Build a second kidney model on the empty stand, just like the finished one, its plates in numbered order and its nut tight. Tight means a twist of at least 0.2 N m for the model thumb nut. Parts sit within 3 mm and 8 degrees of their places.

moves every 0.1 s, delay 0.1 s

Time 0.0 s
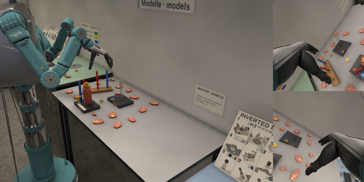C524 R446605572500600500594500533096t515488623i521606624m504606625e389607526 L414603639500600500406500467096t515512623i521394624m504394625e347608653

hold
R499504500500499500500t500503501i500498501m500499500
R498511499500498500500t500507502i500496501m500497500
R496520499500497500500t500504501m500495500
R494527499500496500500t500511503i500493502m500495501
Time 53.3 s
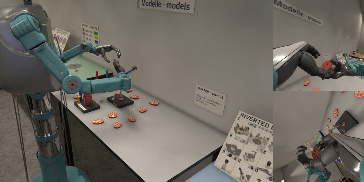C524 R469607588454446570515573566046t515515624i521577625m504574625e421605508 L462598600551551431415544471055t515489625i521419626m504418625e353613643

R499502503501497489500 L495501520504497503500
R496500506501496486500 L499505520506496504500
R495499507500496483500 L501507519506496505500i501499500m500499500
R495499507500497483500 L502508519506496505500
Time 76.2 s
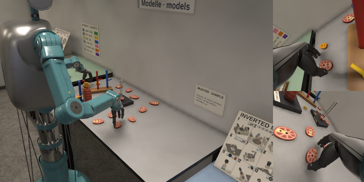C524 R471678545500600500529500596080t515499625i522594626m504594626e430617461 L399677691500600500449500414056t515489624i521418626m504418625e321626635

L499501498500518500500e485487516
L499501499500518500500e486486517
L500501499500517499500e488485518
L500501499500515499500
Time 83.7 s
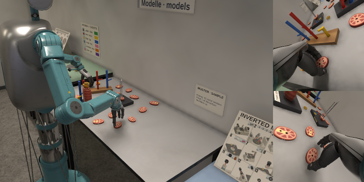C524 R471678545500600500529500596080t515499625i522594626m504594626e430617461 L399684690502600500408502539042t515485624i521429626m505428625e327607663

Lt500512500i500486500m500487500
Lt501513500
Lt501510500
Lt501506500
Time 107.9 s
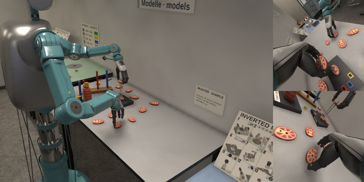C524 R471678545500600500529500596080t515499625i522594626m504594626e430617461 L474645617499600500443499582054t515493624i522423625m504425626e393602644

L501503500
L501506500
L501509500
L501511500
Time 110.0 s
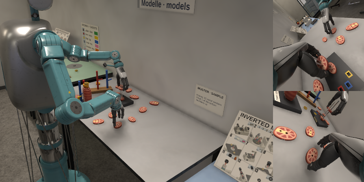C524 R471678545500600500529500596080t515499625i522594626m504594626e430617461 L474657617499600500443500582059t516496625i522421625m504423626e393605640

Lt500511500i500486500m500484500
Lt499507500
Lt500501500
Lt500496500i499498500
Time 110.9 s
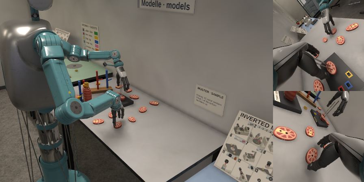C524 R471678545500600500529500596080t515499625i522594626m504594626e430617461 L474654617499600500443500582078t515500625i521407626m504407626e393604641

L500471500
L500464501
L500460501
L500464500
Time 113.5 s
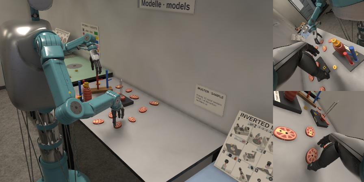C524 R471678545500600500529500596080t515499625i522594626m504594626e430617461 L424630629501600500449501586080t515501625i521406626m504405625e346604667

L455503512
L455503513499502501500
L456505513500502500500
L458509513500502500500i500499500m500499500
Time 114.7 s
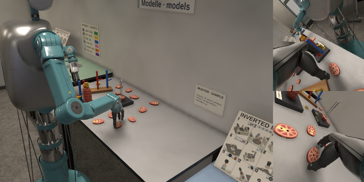C524 R471682546500600502526498597080t515499625i522594626m504594626e430618462 L389660640501600499454501589082t515502625i521405626m504405625e312596665

R500506500 L500538500
R500504500 L499531500
R500502500 L499523500
L500516500
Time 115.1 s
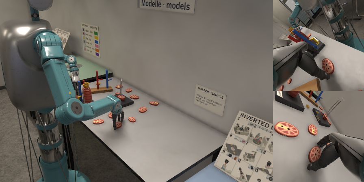C524 R471684546500600502526498597080t515499624i522594626m504594625e430618463 L389676639501600499454501589082t515502625i521405626m504405625e314604660

L501508500
Rm501501500
hold
hold
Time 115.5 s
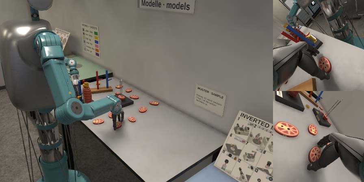C524 R471684546500600501526498597080t515499624i522594626m504594625e430618463 L389679639501600499454501589082t515502625i521405626m504405625e315605660

Rt500505500i500498499m500495500
hold
Ri500497500
Rt500506500i500495500m500495500
Ri500495500m500495500
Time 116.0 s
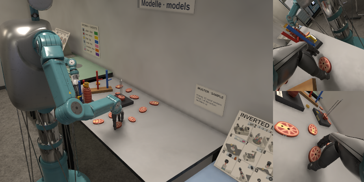C524 R471684546500600501526499597074t515501624i522590626m504590625e430618463 L389679639501600499454501589082t515502625i521405626m504405625e315605660

Rt500506500i500496500m500495500
Rt500506500i500495500m500495500
Rt500506500i500495500m500495500
Rt500506500i500495500m500495500
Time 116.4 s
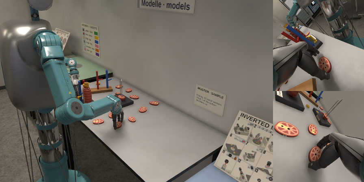C524 R471684546500600501526499597064t515505624i521584625m504584625e430618463 L389679639501600499454501589082t515502625i521405626m504405625e315605660

Rt500507500i500495500m500495500
Rt500502500i499500500m500495500
Rt500503500i500499500m499500500
R499501500t500508501i500497500m500499500
Rt500513500i500494499
Rt501514500i500493499m500497499
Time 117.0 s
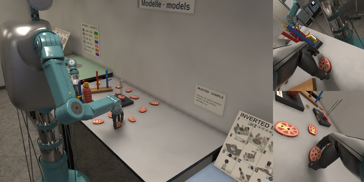C524 R471684546500600501526499597061t515506624i521582625m504582625e430618463 L389679639501600499454501589082t515502625i521405626m504405625e315605660

hold
Ri499493500m500496500
hold
hold
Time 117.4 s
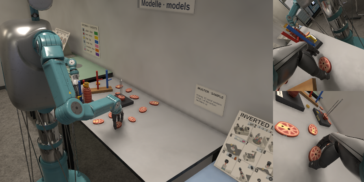C524 R471684546500600501526499597060t515507624i521582625m504581625e430618463 L389679639501600499454501589082t515502625i521405626m504405625e315605660

R500501500
hold
R500500500
hold
R500499500
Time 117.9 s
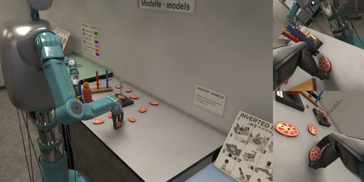C524 R471684546500600501526499597060t515507624i521582625m504581626e430618463 L389679639501600499454501589082t515502625i521405626m504405625e315605660

R500497499
R500494499e497500499
R499493500
R499495500
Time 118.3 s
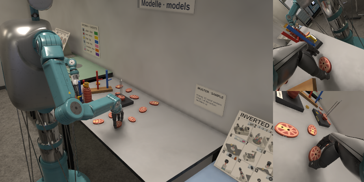C524 R471682545500600502526498597060t515507624i521582626m504581626e429618462 L389679639501600499454501589082t515502625i521405626m504405625e315605660

hold
hold
hold
R501493505500498500500
R501486511500496500500
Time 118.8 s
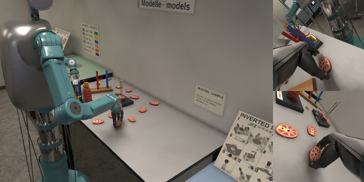C524 R471681545500600501526498597060t515507624i521582626m504581626e430618462 L389679639501600499454501589082t515502625i521405626m504405625e315605660

R501479517500493500500
R500473522500491500500
R500467525500490500500
R500463527500489500500
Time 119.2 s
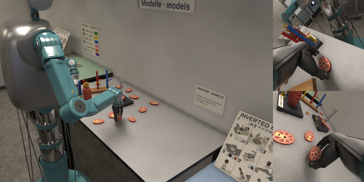C524 R471671553500600502515498599060t515507624i521582626m504581626e437617467 L389679639501600499454501589082t515502625i521405626m504405625e315605660

R501461528500488500500
R502459529500488500500
R501459529500488500500
R500460529501488500500
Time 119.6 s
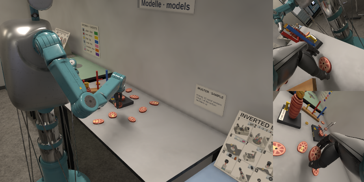C524 R472654565501600501498499600060t515507624i521582626m504581626e448615477 L389679639501600499454501589082t515502625i521405626m504405625e315605660

R500461529501488500500
R500461530500488500500t500512500m501496499
R500466534500487500500
R500473539500485500500
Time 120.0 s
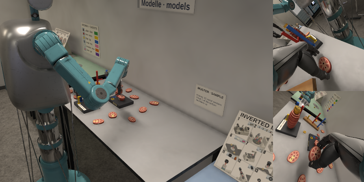C524 R472638578501600502480498598059t515507624i521582626m504581626e458611493 L389679639501600499454501589082t515502625i521405626m504405625e315605660

R501482544500484500500
R502490547501484500500
R502496549501484499500
R501498549501484499500
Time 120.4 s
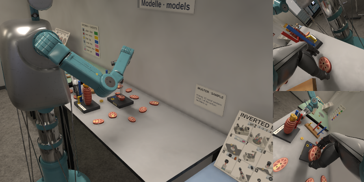C524 R472631597500600502457498590060t515507625i521582626m504581625e463605515 L389679639501600499454501589082t515502625i521405626m504405625e315605660

R501500546501485499500
R500503540501486499500
R500508528500490499500
R500512516500495499500
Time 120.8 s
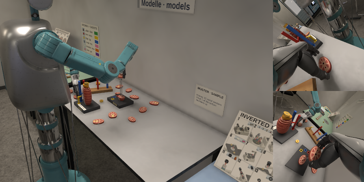C524 R472632615500600503438498579060t515507625i521582626m504581625e461596535 L389679639501600499454501589082t515502625i521405626m504405625e315605660

R500511506
R501507501
R501504500501500500500
R500502500
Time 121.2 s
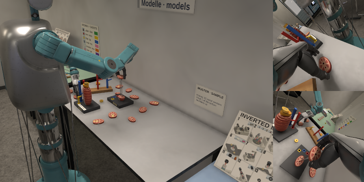C524 R473636618501600503436498577060t515507625i521582626m504581625e460596537 L389679639501600499454501589082t515502625i521405626m504405625e315605660

R500500500500500500500
R500500500
hold
R500502500499500500500
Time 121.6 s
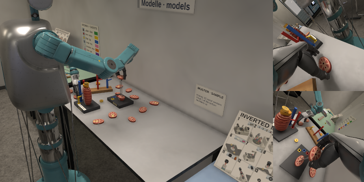C524 R473636618501600503436498577060t515507625i521582626m504581625e460596537 L389679639501600499454501589082t515502625i521405626m504405625e315605660

R500503499
R500504499
R501504499
R500503500
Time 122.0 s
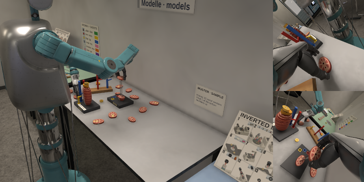C524 R473638618501600502436499577060t515507625i521582626m504581625e460596537 L389679639501600499454501589082t515502625i521405626m504405625e315605660

R500502500
R500503500
hold
R500501500
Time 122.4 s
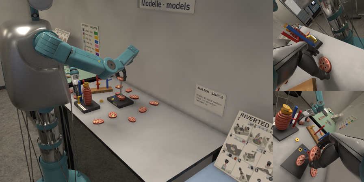C524 R473639618501600502436499577060t515507625i521582626m504581625e460596537 L389679639501600499454501589082t515502625i521405626m504405625e315605660

hold
hold
R500504500499500500500
R500507500
R500507500
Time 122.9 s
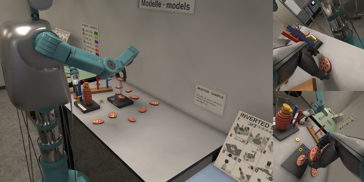C524 R473640618501600501436499577060t515507625i521582626m504581625e459596537 L389679639501600499454501589082t515502625i521405626m504405625e315605660

R500505500
R500504500
R500504500
R500505499
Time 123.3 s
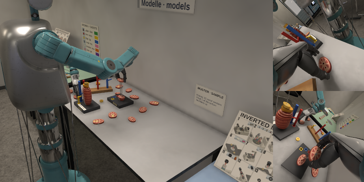C524 R473641618501600502436499577059t515507625i521582625m504581625e459597538 L389679639501600499454501589082t515502625i521405626m504405625e315605660

R500506499
R500504500
R500503500
hold
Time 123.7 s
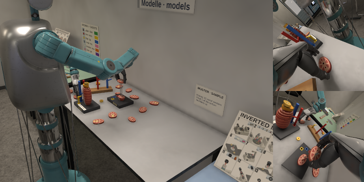C524 R473643618501600501436499577060t515507625i521582626m504582625e459597538 L389679639501600499454501589082t515502625i521405626m504405625e315605660

hold
hold
R500502500
R500506500
R500511500
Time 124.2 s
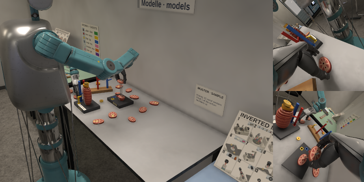C524 R473644618501600501436499577060t515507625i521582626m504582625e458598538 L389679639501600499454501589082t515502625i521405626m504405625e315605660

R499515501
R499517501
R500518500
R500518500
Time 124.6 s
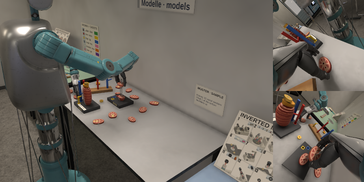C524 R472650618501600501436499577060t515507625i521582626m504581625e457599539 L389679639501600499454501589082t515502625i521405626m504405625e315605660

R500516500
R500512500
R500508500
hold
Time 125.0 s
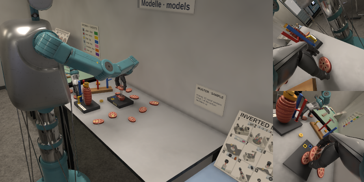C524 R472657618501600501436499577060t515507625i521582626m504581625e455599540 L389679639501600499454501589082t515502625i521405626m504405625e315605660

hold
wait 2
Rt500506500i500496500m500498500
Rt500499500i500499500m500499500
Ri500501500m500501500
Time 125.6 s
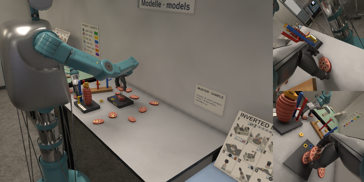C524 R472657618501600501436499577060t515507625i521582626m504582626e455600541 L389679639501600499454501589082t515502625i521405626m504405625e315605660

Rt500499500i500502500m500502500
Rt500499500i500503500m500503500
Rt500498500i500503500m500503500
Rt500492500i500510500m500511500
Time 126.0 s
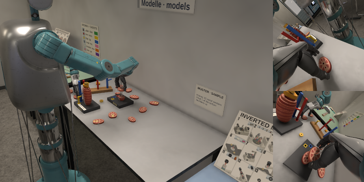C524 R472657618501600501436499577066t515504625i521585626m504585626e455600541 L389679639501600499454501589082t515502625i521405626m504405625e315605660

Rt500491500i500511500m500512500
Rt500495500
hold
hold
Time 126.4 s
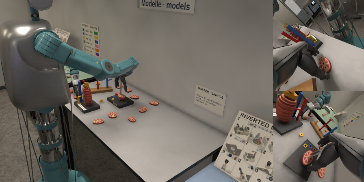C524 R472657618501600501436499577084t514497625i521596626m504596626e455600541 L389679639501600499454501589082t515502625i521405626m504405625e315605660

hold
R500497500
R501490499
R501482499
R500475500
